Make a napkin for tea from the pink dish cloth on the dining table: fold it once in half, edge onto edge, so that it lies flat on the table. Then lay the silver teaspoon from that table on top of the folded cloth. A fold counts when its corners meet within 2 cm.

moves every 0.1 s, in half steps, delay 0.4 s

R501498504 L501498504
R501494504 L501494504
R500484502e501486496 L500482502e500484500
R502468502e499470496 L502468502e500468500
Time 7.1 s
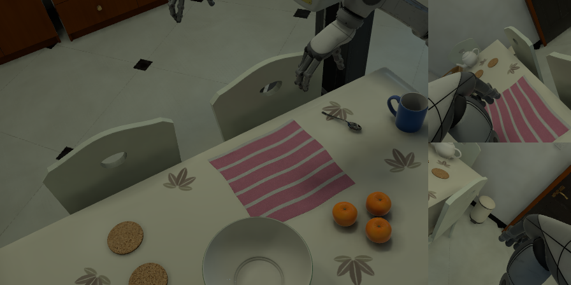C549 R454694556500600500411500455104t509490633i525612635m507613635r489613631e439646647 L538699475500600500589500545104t509510633i525388635m507387635r489387631e629701500

R503456504e499460496 L503454504e500456500
R503446504e502456498 L503446504e498450498
R501444504e504454497 L501444504e495450497
R501452504e502458498 L500452502e498456498
R500460502e499462496 L500458502e500458500
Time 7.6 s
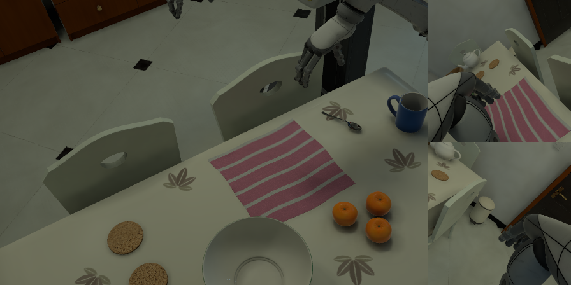C549 R454689556500600500411500455104t509490633i525612635m507613635r489613631e440642647 L538694475500600500589500545104t509510633i525388635m507387635r489387631e629698499

R500458502e499460496 L500456502e500458500
R501452504e502456498 L501452504e500454500
R501456504e502460498 L503456504e500458500
R503462504e499464496 L503460504e500462500
R502462502e499464496 L500460502e500462500
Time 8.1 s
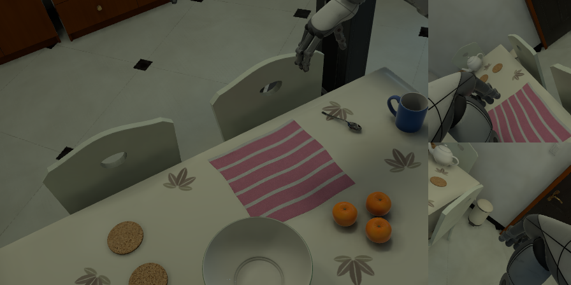C549 R454676556500600500411500455104t509490633i525612635m507613635r489613631e440630647 L538681475500600500589500545104t509510633i525388635m507387635r489387631e629685499

R500468502e497466496 L500466502e502464502
R501480504e497478496 L501480504e502478502
hold
hold
R500498502
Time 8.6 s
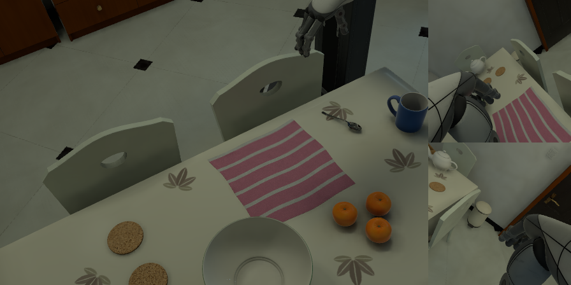C549 R454664556500600500411500455104t509490633i525612635m507613635r489613631e440617647 L538669475500600500589500545104t509510633i525388635m507387635r489387631e629672499

hold
hold
Lm500501500
Li497500500m499516499r500509501
Li494500500m498543486r499540495
Li493500500m500558462r500566467
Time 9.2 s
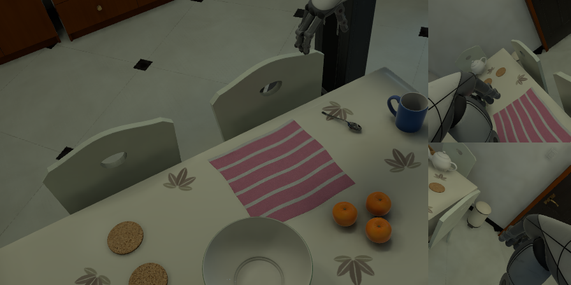C549 R454664556500600500411500455104t509490633i525612635m507613635r489613631e439616647 L538669475500600500589500545104t509510633i525388635m507387635r489387631e629672499

Li495500500m501545450r500555446
Li497500500m502520462r502526452
Lr501504473
Lm500501495
Lr500499496
L492506501500496500500t501495501i500503501m500500499
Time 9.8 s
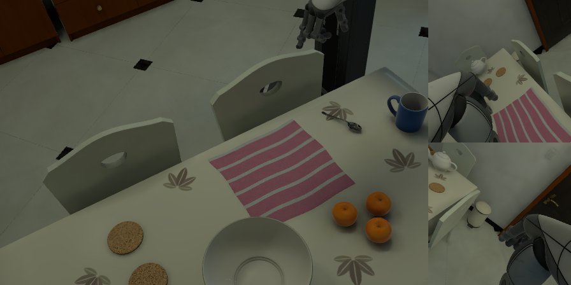C549 R454664556500600500411500455104t509490633i525612635m507613635r489613631e439616647 L538669475500600500589500545076t509510633i518388634m506448599r488453599e629671499

L475522497500492502500t501491501i500507501
L455540494501486504500t502489500i500509500
L438554493503480504500t502490500i500510500
L428564490503476504500t502491500i500509500
L424568489501474506500t502490500i500510500
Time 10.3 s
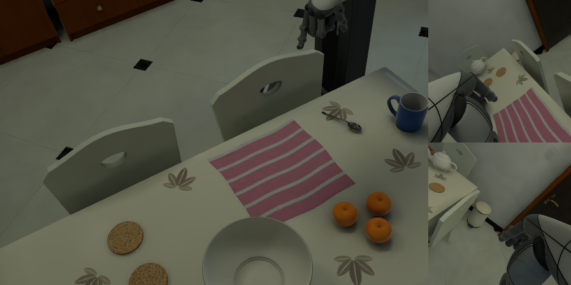C549 R454664556500600500411500455104t509490633i525612635m507613635r489613631e439616647 L537670475500600500589500546071t509509633i516390635m506453581r489456572e629671499

L424568489501474508500t502490500i500511500
L422568491501474508500t502489500i500510500
L426564492501476506500t502490500i500510500
L438556491501480506500t502491500i500510500
L448548489501480508500t501492500i500506500e446510477
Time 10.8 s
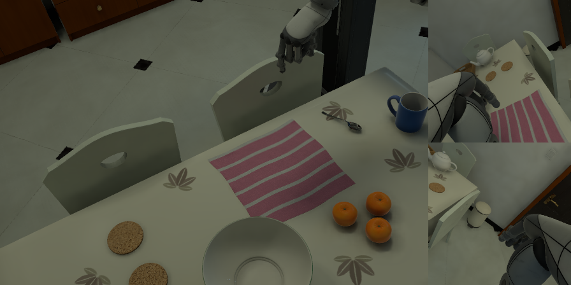C549 R454664556500600500411500455104t509490633i525612635m507613635r489613631e439616647 L520685471498600503579500562047t512492634i516406636m506453580r489456572e624665496

Re501500496 L442554488501478508500t501493500i500506499e435600471
L428564490501476508500t499498500i500508499r500500499e417640471
L420570489501476506500t500502500i500501500
L418570492501476506500t500500501i500501500
R501498506 L420572493501474506500t500492499i500506499
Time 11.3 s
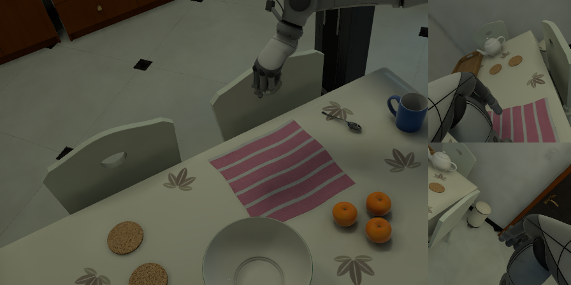C549 R454663556500600500411500455104t509490633i525612635m507613635r489613631e439616647 L502702468494600504564500577024t514477634i517421636m506453580r489456572e611653491

L426574494501474506500t500499500i499500500r500500501
L432578493501476506500t500499500i499499501
L438584493501480506500t500502500
L449582495501486504500
R501498504 L461576497500490502500e454546521
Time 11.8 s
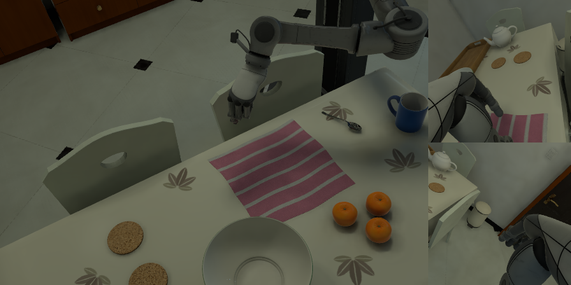C549 R454664556500600500411500455104t509490633i525612635m507613635r489613631e440615647 L481721464488599505545501590018t515473634i517427635m506453580r489456571e588684486

L473562498e468534517
L482546501499496504500e478528513
L490528501
hold
hold
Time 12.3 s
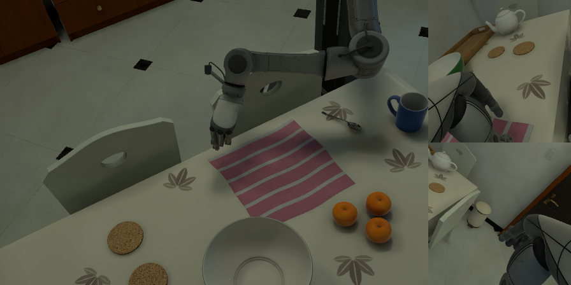C549 R454664556500600500411500455104t509490633i525612635m507613635r489613631e440615647 L466743462485599505530499596018t515473634i516425636m507453580r489456572e570701491

hold
hold
hold
L503494504
hold
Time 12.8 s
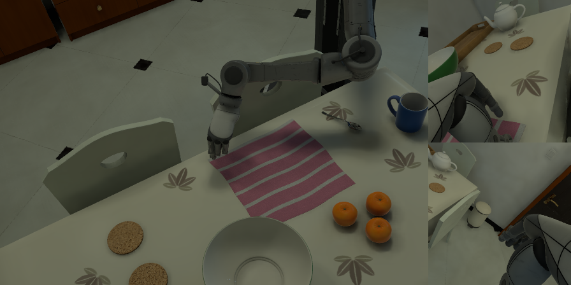C549 R454663556500600500411500455104t509490633i525612635m507613635r489613631e440616647 L463750461483598505528500596018t515473634i516425636m507453580r489456572e568705493

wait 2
L500512502
L500526502
L500532502
L500528502
L502524502
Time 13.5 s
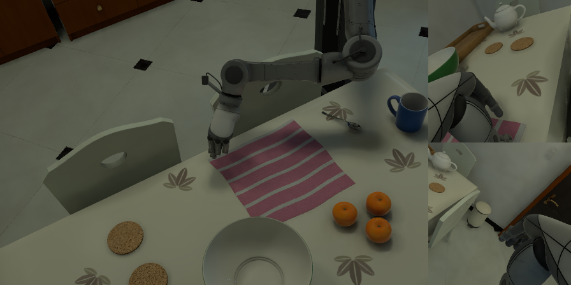C549 R454664556500600500411500455104t509490633i525612635m507613635r489613631e440616647 L463750461483598505528500596018t515473634i516425636m507453580r489456572e568705493

L502516502
hold
L500500502
hold
hold
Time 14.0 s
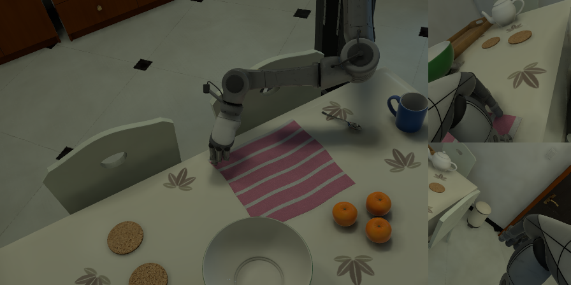C549 R454664556500600500411500455104t509490633i525612635m507613635r489613631e440616647 L463758461483599505528500596018t515473634i516425636m507453580r489456572e568708495

hold
L503498504
L503500504
L500500502
L500500502
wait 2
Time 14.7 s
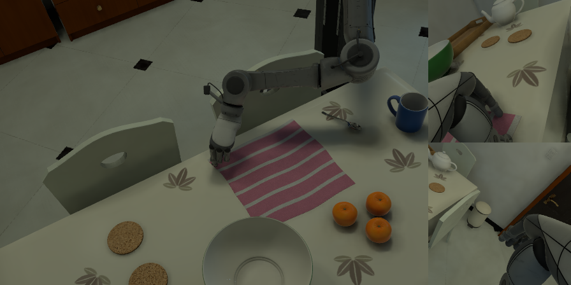C549 R454664556500600500411500455104t509490633i525612635m507613635r489613631e440616647 L463759461483598505528500596018t515473634i516425636m507453580r489456572e568709495

hold
L500498502
L500500502
Li500501499
L500502502
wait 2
Lt500499500i500501500
Lt501496500i500504500
L503502504
Li500504500
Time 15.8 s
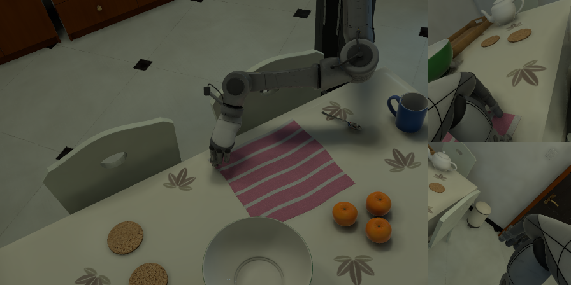C549 R454663556500600500411500455104t509490633i525612635m507613635r489613631e440616647 L463760461483598505528500596017t515473634i516426635m507453580r489456572e568710496

Lt500497500i500504500
Lt500497500i500504500
L500502502i500505500
Lt500497500i500505500
Lt500497500i500505500
Lt501497500i501505500
Lt501496500i501505500
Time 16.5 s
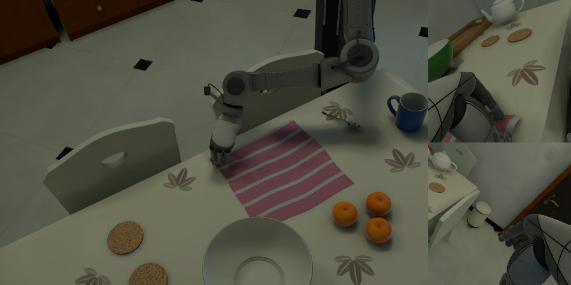C549 R454663556500600500411500455104t509490633i525612635m507613635r489613631e440616647 L463760461483598505528500596010t515469634i517432635m507453580r489456572e568710496

Li501505500
Lt500496500i500506500
L500504502t500497500i500506499
Lt501496500i501506498
L503502504t501496500i501505498
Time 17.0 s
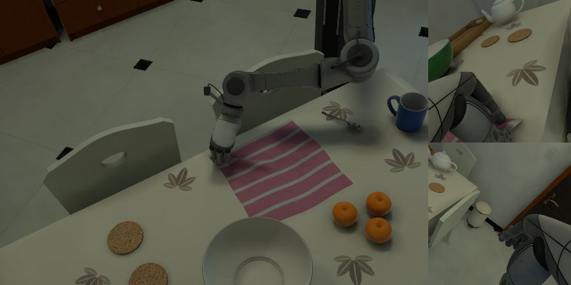C549 R454663556500600500411500455104t509490633i525612635m507613635r489613631e440616647 L463760461483598504528500596003t516465634i517439636m506453580r489456572e568710496

Li501504499
Lt500499500i500503499
Lt500497499i500502499
Lt501492498i501507498m500500498r500500498
Lt501488496i502511496m500500496r500500497
Lt501488496i502512496r500500497
